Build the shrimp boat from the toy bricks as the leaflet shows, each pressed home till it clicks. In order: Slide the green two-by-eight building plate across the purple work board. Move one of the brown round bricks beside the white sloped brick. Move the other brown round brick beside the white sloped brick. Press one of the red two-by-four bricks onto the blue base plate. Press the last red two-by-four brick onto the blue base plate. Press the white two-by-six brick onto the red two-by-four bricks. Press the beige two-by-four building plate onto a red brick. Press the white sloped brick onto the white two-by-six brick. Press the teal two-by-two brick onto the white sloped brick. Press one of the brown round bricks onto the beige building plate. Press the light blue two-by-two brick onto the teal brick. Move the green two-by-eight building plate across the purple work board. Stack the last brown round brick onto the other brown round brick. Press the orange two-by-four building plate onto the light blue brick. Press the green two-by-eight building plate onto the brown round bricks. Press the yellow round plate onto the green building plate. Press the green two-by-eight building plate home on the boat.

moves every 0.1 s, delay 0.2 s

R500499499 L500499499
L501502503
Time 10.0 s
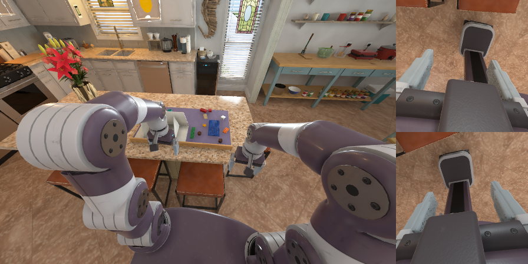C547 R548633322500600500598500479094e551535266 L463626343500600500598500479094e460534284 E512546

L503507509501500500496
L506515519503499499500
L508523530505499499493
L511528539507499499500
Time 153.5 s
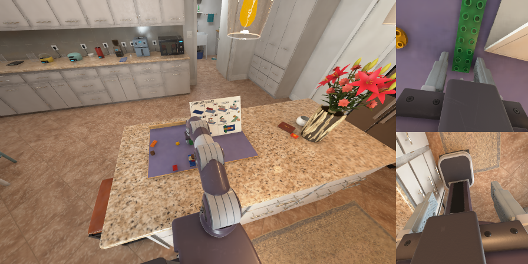C545 R601633227500600500524500403094e552535200 L487701426495598517596500528046e502604361 E576545

hold
L500495498
L500487497
L494478492
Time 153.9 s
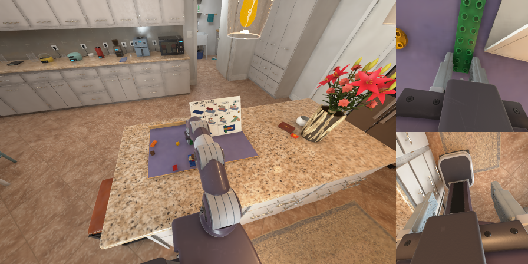C545 R601633227500600500524500403094e552535200 L487701426495599516596500528031e502604361 E576545

L484471482500500500500
L474472473
L466483464
L462494458
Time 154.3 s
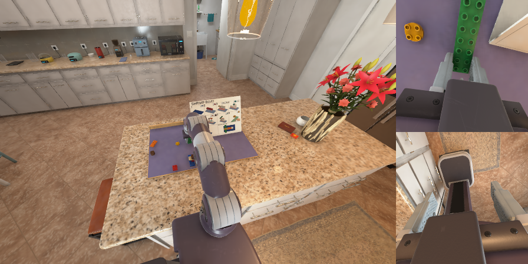C545 R601633227500600500524500403094e552535200 L482692421495598518596500528031e500595358 E576545

L461499455
L461502455
L462504457
L467509462
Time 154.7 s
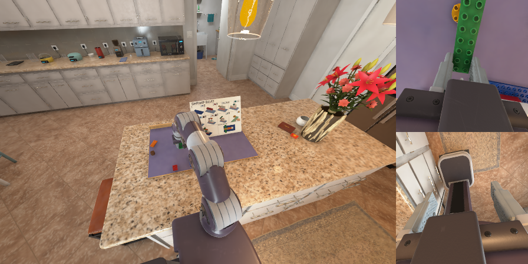C545 R601633227500600500524500403094e552535200 L467689405496598517596499527031e491585350 E576545

L473518469
L482522479
L491519490
L498513496
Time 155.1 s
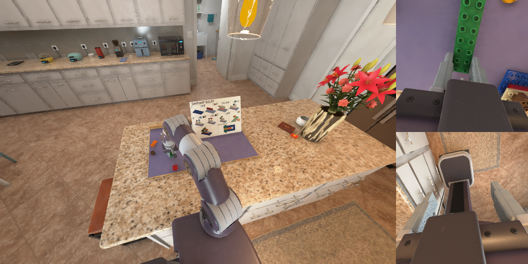C545 R601633228500600500524500403094e553535200 L454695391496599517596499528031e482584344 E576545

L500509498
L500506499
L500503499
L501501500
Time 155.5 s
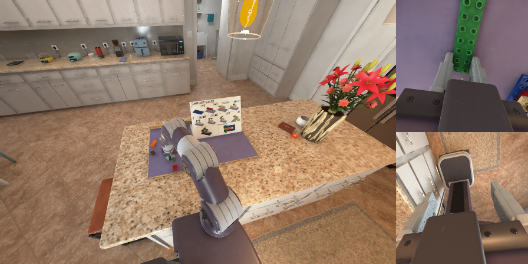C545 R601633227500600500524500403094e552535200 L452701389496599516596500528031e479589343 E576545

hold
hold
L500499499
hold
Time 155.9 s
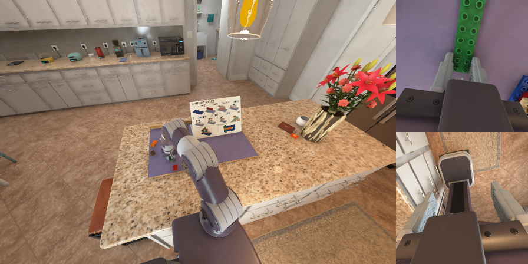C545 R601633228500600500524500403094e552535200 L452701390495598517596500528031e479590344 E576545

hold
hold
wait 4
L501499499500500500515
L501499499500500500511
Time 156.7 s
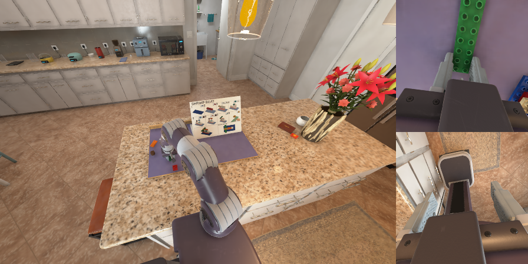C545 R601633228500600500524500403094e552535200 L452701389495598517596500528031e479590344 E576545

hold
hold
L500497499
L501491500
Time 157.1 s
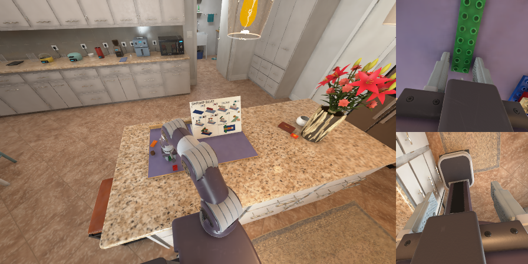C545 R601633227500600500524500403094e553535200 L452701389495598517596500528042e479590344 E576545

L502486501498500500500
L503483499492500498500
L503483496486500496500
L501484497488500496500
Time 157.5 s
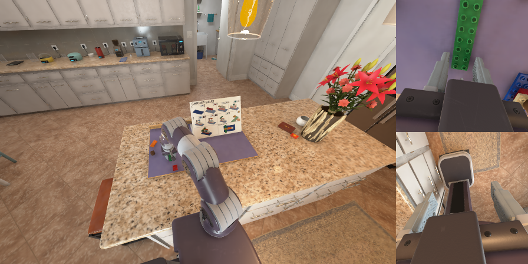C545 R601633227500600500524500403094e553535200 L453697390496599514596500528042e480587344 E576545

L501487498493500498500
L501493498
hold
hold
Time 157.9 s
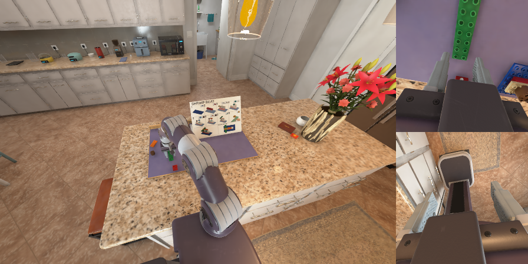C545 R601633227500600500524500403094e553535200 L453692389500600500596500527042e480587345 E576545

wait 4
L501499500
hold
hold
hold
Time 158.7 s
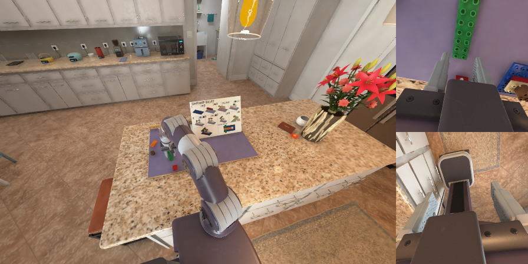C545 R601633227500600500524500403094e553535200 L453692389500600500596500527042e480586346 E576545

B496500500
B487500500
B475501499
B463501499
B452502499
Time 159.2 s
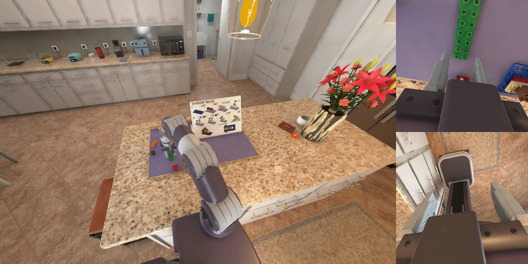C545 R601634227500600500524500403094e551535200 L452692389499600500596501527042e478587345 E576545

B445502499
B440502498
B438502498
B439502499
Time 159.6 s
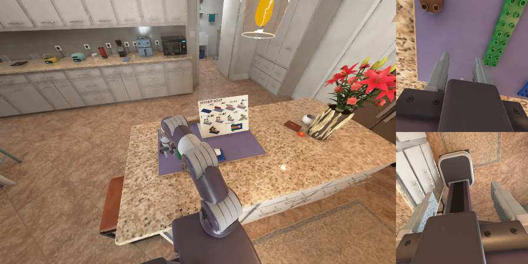C545 R601633227500600500524500403094e552535200 L452692389500600500596500528042e480587346 E576545

B442502499
B449501499
B458501499
B469501499
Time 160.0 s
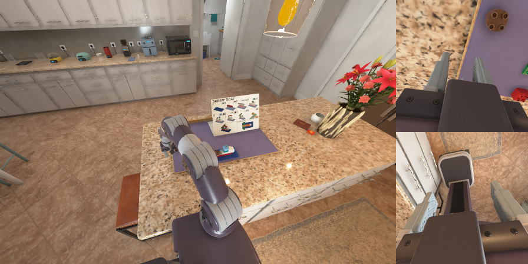C545 R601633227500600500524500403094e553535200 L453692389500600500596500527042e481587346 E576545

B482501500
hold
hold
hold
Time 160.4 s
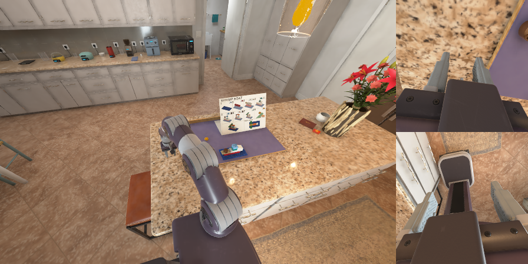C545 R603633228500600500524500403094e555535201 L455692389500600500596500527042e483586346 E576545

hold
hold
hold
hold
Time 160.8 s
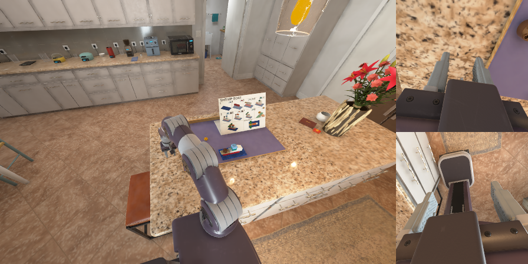C545 R601633227500600500524500403094e551535200 L453692389500600500596500527042e479587345 E576545

hold
L503491500
L505484502500501500504
L513481512500503500500
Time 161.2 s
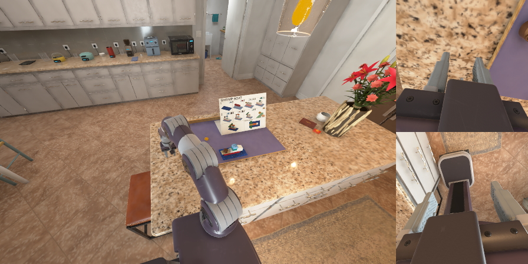C545 R601633227500600500524500403094e553535200 L453692389500600500596500527042e480587346 E576545

L522483522500506500504
L530490532500508500500
L535498537500508500500
L534504533499507500500
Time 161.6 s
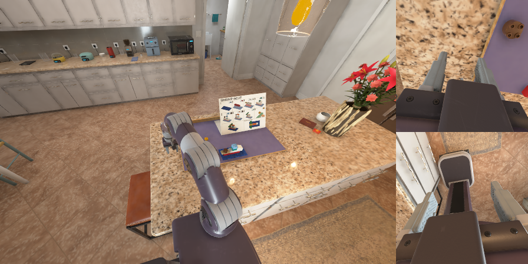C545 R601633228500600500524500403094e553535200 L458685394500600500597500523050e484583347 E576545

L529505527500506500500
L519507517
L510508509501501500505
L504507503
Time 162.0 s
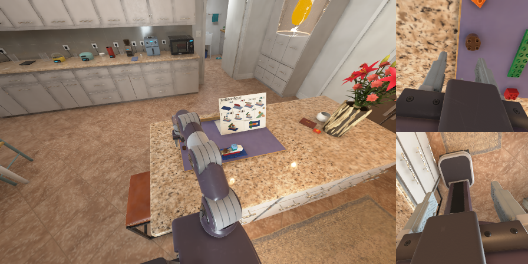C545 R601633227500600500524500403094e552535200 L471686408499600499599501513050e492590354 E576545

L501505501501500499497
L500503499
L500501499500500500500
hold
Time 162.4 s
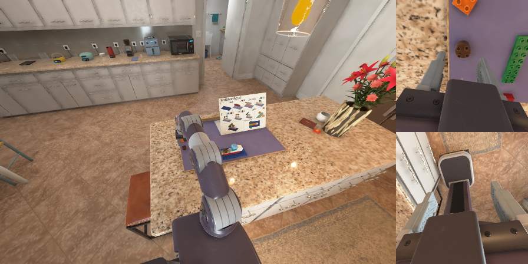C545 R601633227500600500524500403094e552535200 L474689411500600500599500512052e493593356 E576545

hold
hold
hold
hold
hold
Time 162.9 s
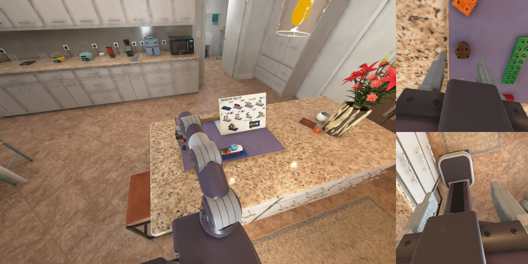C545 R601633227500600500524500403094e552535200 L474689411500600500599500512052e493594356 E576545

L500498498
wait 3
L501504499500500500497
L501509499500500500494
L501515499
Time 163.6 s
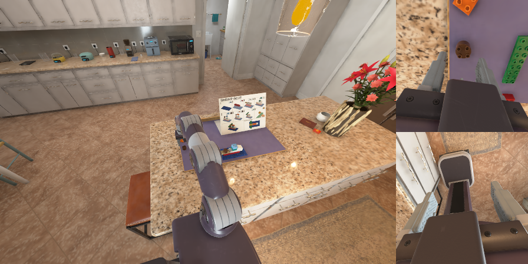C545 R601633227500600500524500403094e552535200 L474689411500600500599500512052e493593356 E576545

L502518499
L502517499
L500512500
L500507500
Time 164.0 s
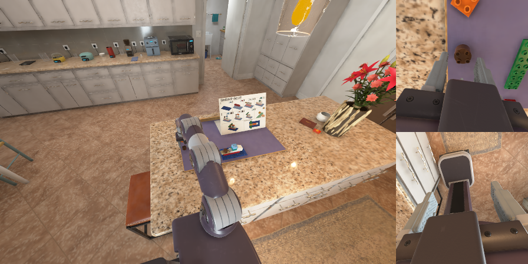C545 R601633227500600500524500403094e552535200 L475695411500600499599500512046e493598357 E576545

L500502500501500500460
L501500499501500500460
L501499499500500500460
L501499499500500500490
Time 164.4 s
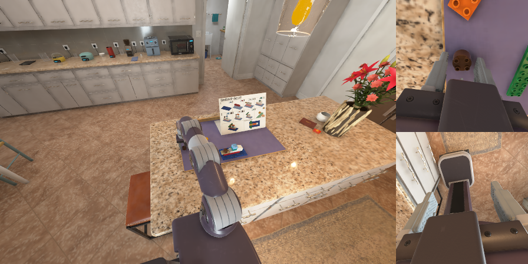C545 R601633227500600500524500403094e552535200 L475699411500600500599500512045e493601358 E576545

L500498499500500500490
L500491498500500500490
L503481498
L511469497500501500500
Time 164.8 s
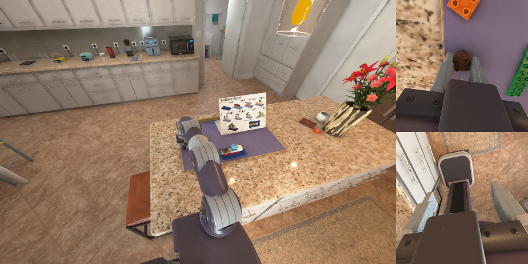C545 R601633227500600500524500403094e552535200 L475699411500600500599500512030e493601358 E576545

L520461496500502500500
L534462494500503500500
L548470491499503500500
L555479490499503500500
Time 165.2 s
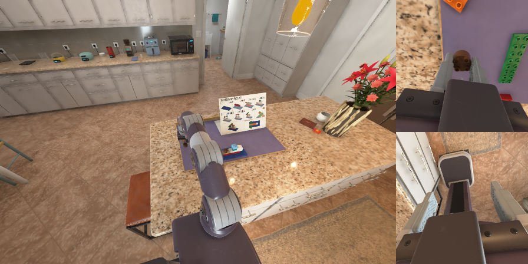C545 R601633227500600500524500403094e553535200 L479688410500600501599500510030e496590355 E576545

L557487490499503499500
L556490490499503499500
L556490490499504499500
L557490489500504499500
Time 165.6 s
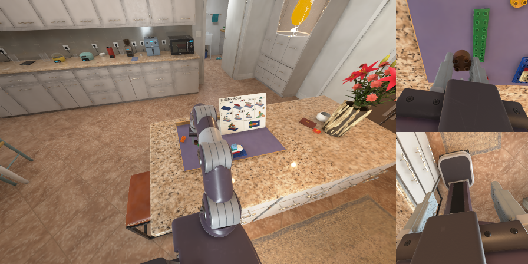C545 R601633227500600500524500403094e552535200 L500679407499600501600501506030e508578352 E576545

L558490488500503499500
L559490488500503499500
L559492488499503499500
L553494490499503499500
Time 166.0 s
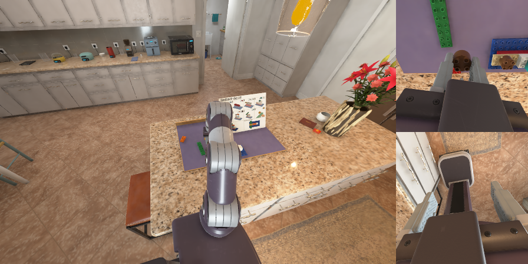C545 R601633227500600500524500403094e552535200 L524675403499600501600501501030e521573349 E576545

L544496491
L530500494
L517504496
L507507498
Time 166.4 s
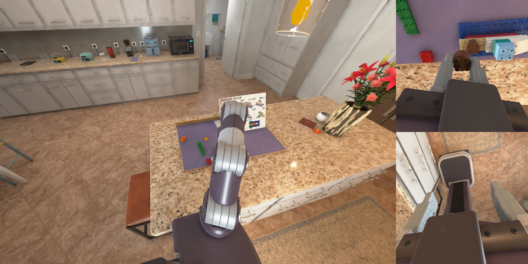C545 R601633228500600500524500403094e552535200 L546673399500600500600500497030e533571346 E576545

L501506499
L499503499
hold
hold
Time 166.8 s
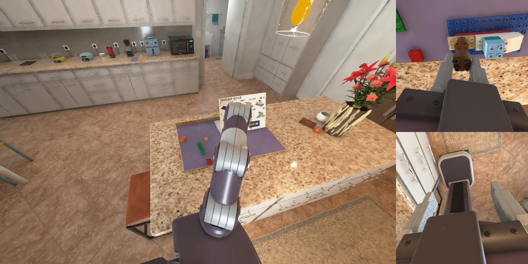C545 R601633228500600500524500403094e552535200 L550675398500600500600500497030e535573347 E576545

hold
hold
L500506499
L501514499501501500500
L500520499
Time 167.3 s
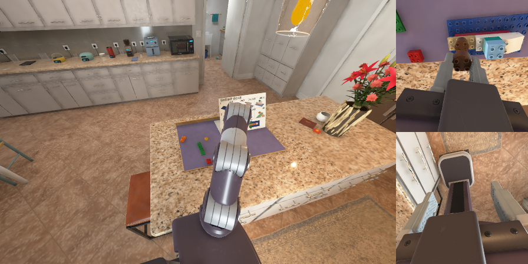C545 R601633228500600500524500403094e552535200 L550676398500600500600500497030e535573347 E576545

L499521500501501500500
L498516500
L499509499
L500504499
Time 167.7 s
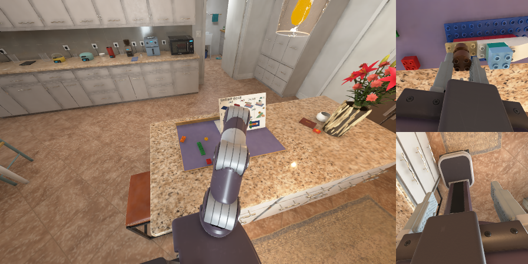C545 R601633228500600500524500403094e552535200 L550683398500600500600500496030e536578349 E576545

L501502499
L500502501
L499502502
L498502501
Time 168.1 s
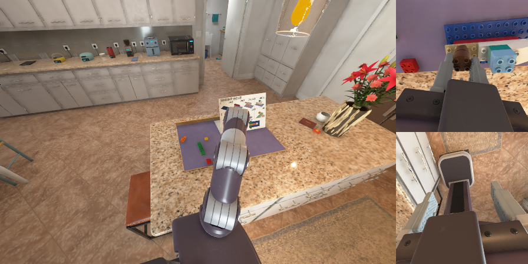C545 R601633228500600500524500403094e552535201 L550686399500600501600500496030e537580351 E576545

L496502499
L497503497
L498503496
L500503496
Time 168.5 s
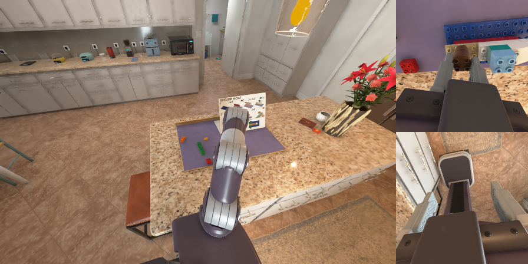C545 R601633228500600500524500403094e552535201 L550686399501600501600499496030e536580351 E576545

L501503496
L502503497
L502503499
L501504499
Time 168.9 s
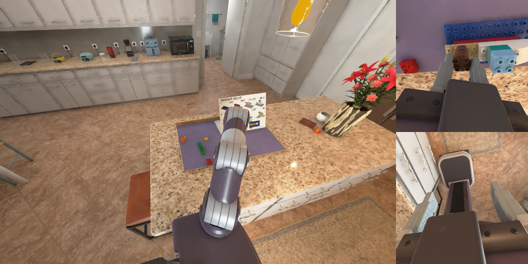C545 R601633228500600500524500403094e552535200 L550686399500600501600500496030e537580350 E576545

L499506498
L499509498
L499511498
L499512498
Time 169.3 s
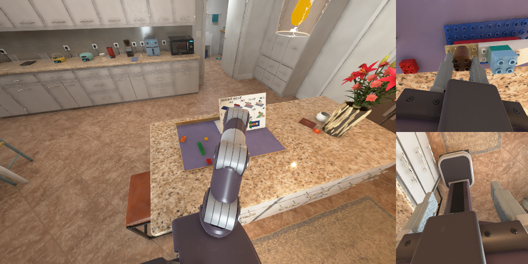C545 R601633228500600500524500403094e552535201 L550687399500600501600500496030e537580351 E576545

hold
L500509498
L499506498
L499505498
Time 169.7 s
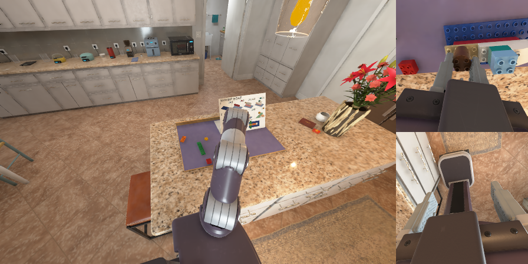C545 R601634228500600500524500403094e552535202 L550687400500600502600500496030e537581352 E576545

hold
hold
L500499500500500500500
hold
hold
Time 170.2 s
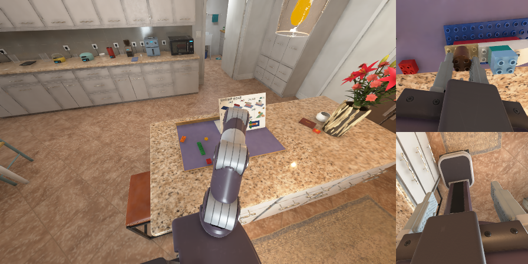C545 R601633228500600500524500403094e552535201 L550687399500600501600500496030e536580351 E576545

hold
hold
hold
hold
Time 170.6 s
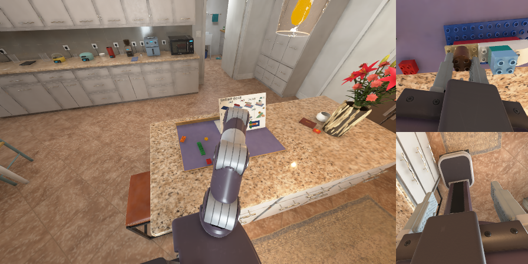C545 R601633228500600500524500403094e552535200 L550687399500600501600500496030e536580351 E576545

hold
L500498498500500500514
L500498498500500500512
L499499499
L499499499
hold
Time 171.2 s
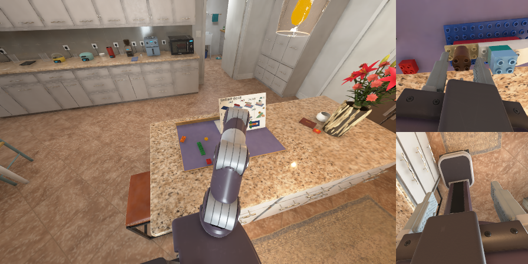C545 R601633227500600500524500403094e552535200 L550687398500600501600500496042e536580350 E576545

L499496498
L499491498499500500500
L496480500
L491467503501501500504
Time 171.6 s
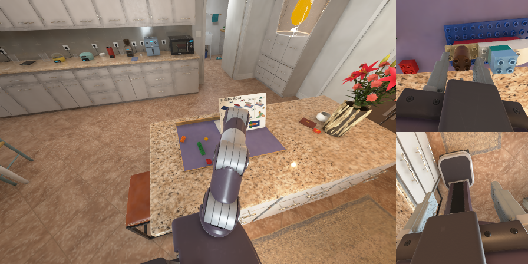C545 R601633227500600500524500403094e552535200 L550687399500600501600500496042e536580350 E576545

L478468508503502500500
L462478514504503500500
L452490518505503500500
L449497520507504500500
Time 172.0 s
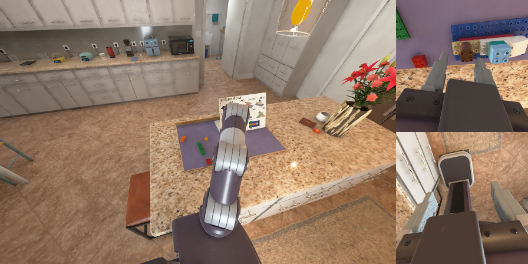C545 R601633227500600500524500403094e552535200 L546676401500600503600500495046e533573347 E576545

L448500520508504500500
L449500519508504500500
L449500519508505500504
L448500520509505499503
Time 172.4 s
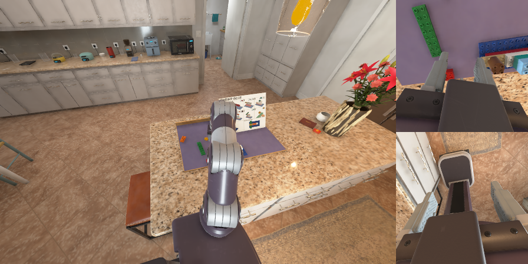C545 R601633228500600500524500403094e552535200 L525673409502599511599500489046e521572348 E576545

L448500521509505499500
L448502521508505499500
L449502520508505499500
L450500520509504499500
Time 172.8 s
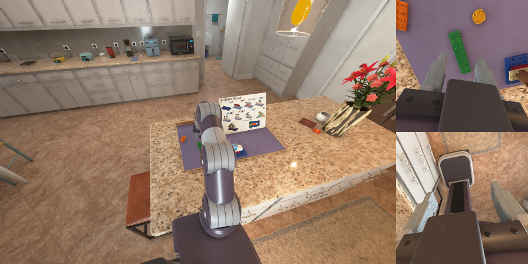C545 R601633227500600500524500403094e552535200 L504674418505597522598499482049e509575350 E576545

L449502520508504499500
L447506520508504499505
L456517517507503499500
L471529513505502499500
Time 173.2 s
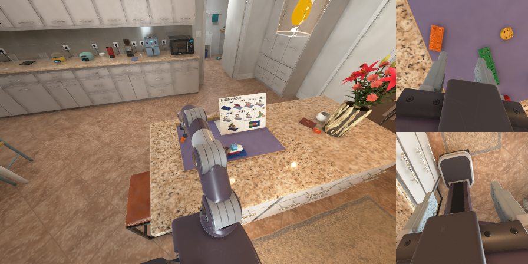C545 R601633227500600500524500403094e552535200 L485674426508595531597499476049e496583352 E576545

L486530508504501500500
L496522503
L500513500
L501508500501500500503
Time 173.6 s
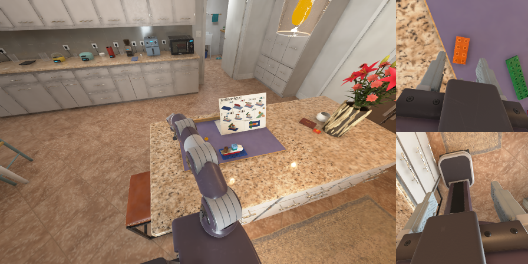C545 R601633227500600500524500403094e553535200 L469685433512592538596499471054e487599354 E576545

L501504500
L500501499500500500496
hold
L501499499
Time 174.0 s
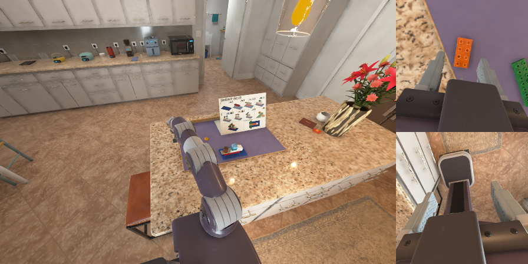C545 R601633227500600500524500403094e552535200 L469689433512591539596500471057e486602355 E576545

hold
hold
hold
L501504501500500500503
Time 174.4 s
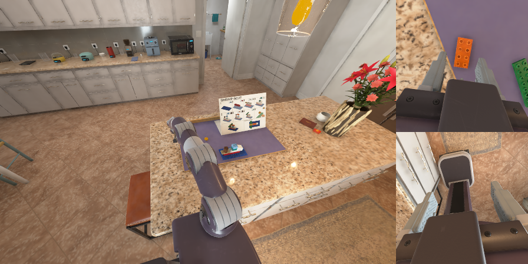C545 R601633227500600500524500403094e552535200 L469689433512591539596500471051e487602355 E576545

L503510504500500500494
L505517507
L507520509501499500500
L506519508
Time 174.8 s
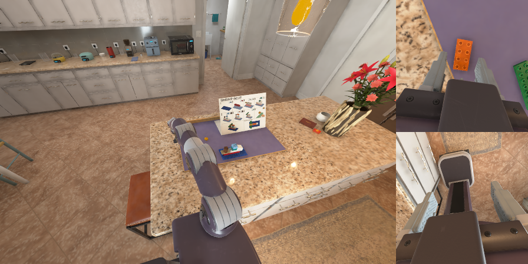C545 R601633227500600500524500403094e552535200 L470692435512591539596500471045e487605356 E576545

L504514505
L502508502
L501503501
hold
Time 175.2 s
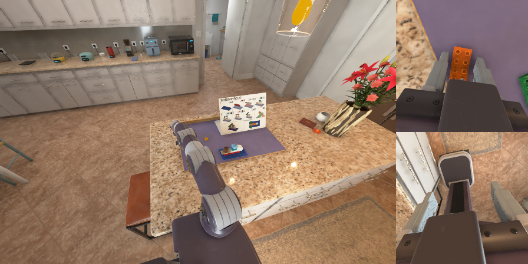C545 R601633227500600500524500403094e552535200 L471700438512591539596500472045e488615357 E576545

hold
hold
L500499499500500501460
L500499499500500501460
L501499499500500500460
